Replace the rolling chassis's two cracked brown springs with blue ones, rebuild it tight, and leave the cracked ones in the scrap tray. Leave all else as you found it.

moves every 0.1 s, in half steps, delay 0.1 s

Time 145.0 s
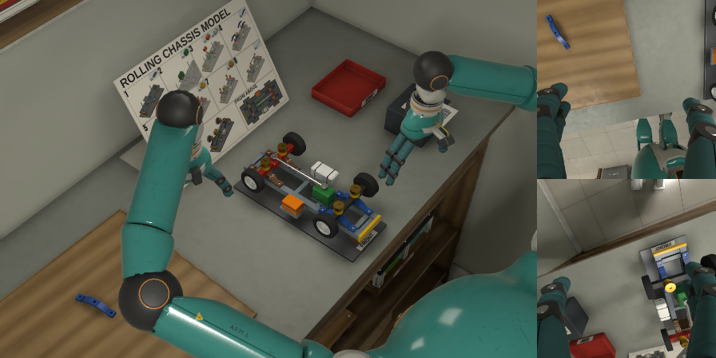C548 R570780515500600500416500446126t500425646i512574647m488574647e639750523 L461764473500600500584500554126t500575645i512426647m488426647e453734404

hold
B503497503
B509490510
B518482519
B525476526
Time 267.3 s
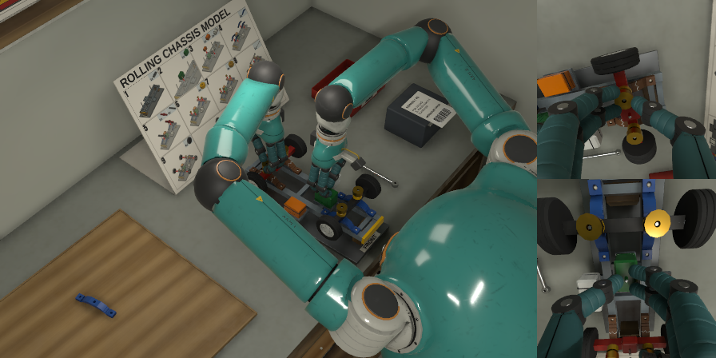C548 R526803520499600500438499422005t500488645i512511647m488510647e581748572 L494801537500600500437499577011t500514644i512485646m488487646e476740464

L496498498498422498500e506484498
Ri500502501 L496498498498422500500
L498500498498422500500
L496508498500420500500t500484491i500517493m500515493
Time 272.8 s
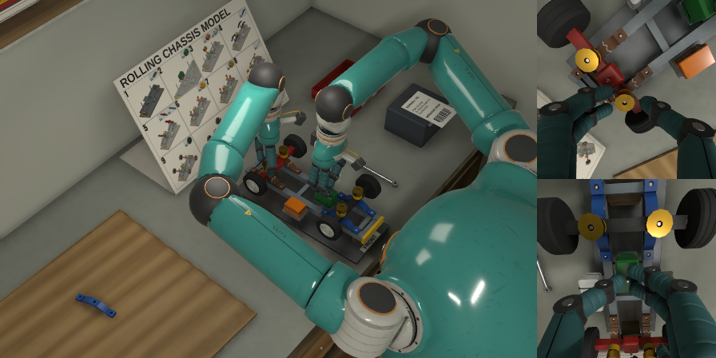C548 R527803520499600500438500422003t500489645i512508646m488509646e581748572 L495802535500600500518500402030t500524645i512477647m488477647e473751465

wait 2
Ri500501501 L498504502
Ri500502501m500502501
Rt500496503 L498502500
Ri500503501
hold
Ri500503501m500502501 L498502502t500495500i500505500m500506500
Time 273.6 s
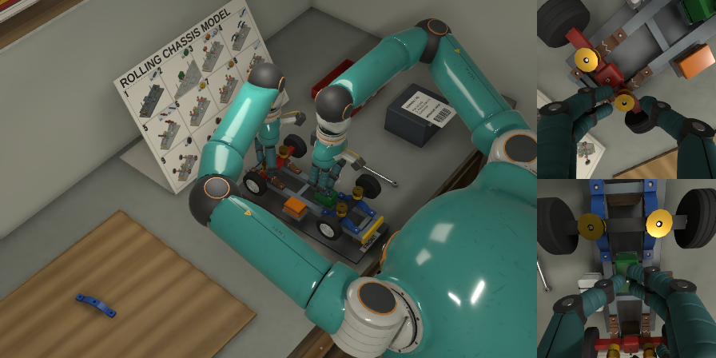C548 R527803520499600500438500422002t500490645i512509646m488510646e581748572 L495802535500600500518500402030t500524645i512477647m488477647e472751464

Rm500502501
Ri500503501 Lt500495500i500505500m500506500
Rt500495502 Lt500495500i500505500m500506500
Rt500494502i500504501 Lt500495500i500505500m500506500
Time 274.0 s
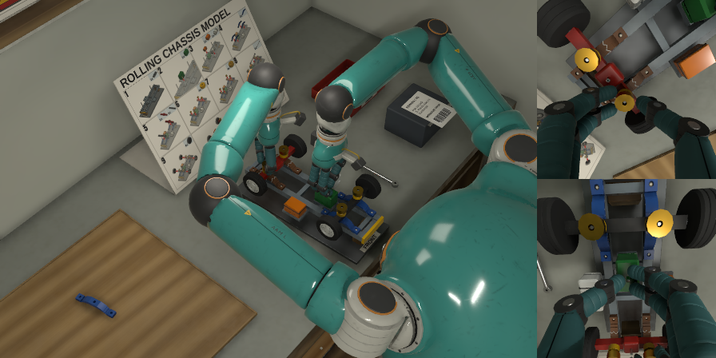C548 R527803520499600501438500422003t500490645i512509646m488510646e581748572 L495802535500600500518500402020t500519645i512482647m488482647e472751465

Lt500495500i500505500m500501500
Rt500494503 Lt500501500i500505500
Rm500503502 Lt500489495i500508497m500511496
Ri500504502 Lt500479490i500515493m500519492
Ri500504502 Lt500477489i500516493m500520492
Ri500504502 Li500515493
hold
Rm500504502
Rt500494503
Ri500505502
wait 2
Rm500505501 L498500502500480500500
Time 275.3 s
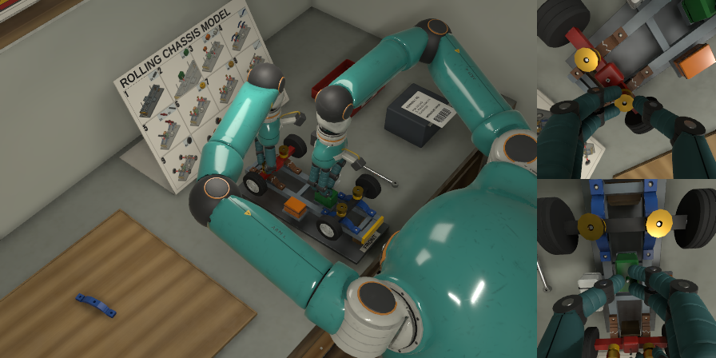C548 R527803520499600500438500422003t500489645i512510646m488510646e581748572 L495802535500600500518500402012t500515645i512487646m488486647e472751464

L498500502500458500500
L500502502500432500500
Rt500493503m500504502 L500500502500414500500
L500500502500406500500
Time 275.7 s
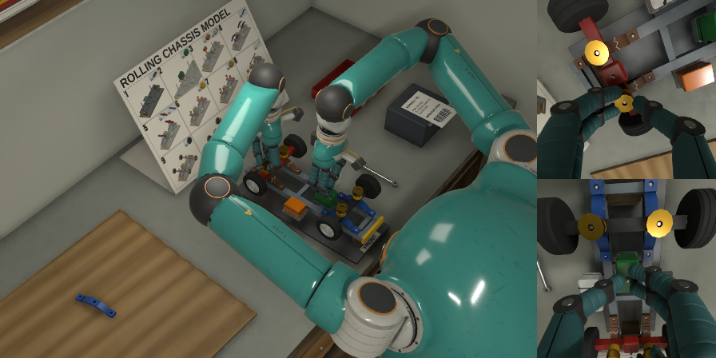C548 R527803520499600500438500422004t500490645i512510646m488511646e581748572 L495802535500600500546500411012t500515645i512487646m488486647e473750465

L500502504500406500500
L498502504500406500500
Ri500506503 L498502504502404500500
L498500504502404500500
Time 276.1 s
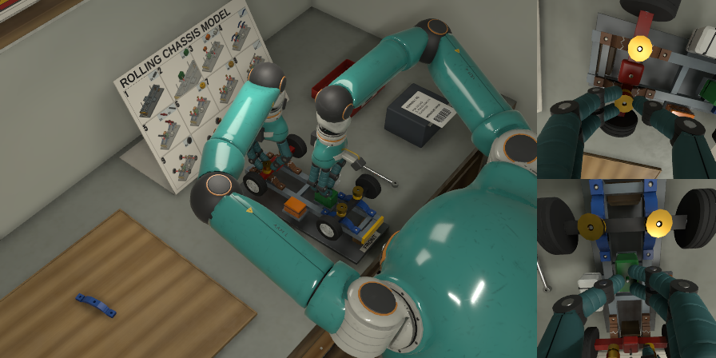C548 R527803520499600500438500422004t500489645i512510646m488511646e581748572 L495802536500600500593500462012t500515645i512487646m488485647e473749465

L498500502500404498500t500476488i500516493m500521491e502486500
L498502502500404498500t500477488m500520491
L498502502500404500500t500479490i500514494m500518492
L498500502500406500500t500476488i500516493m500521491
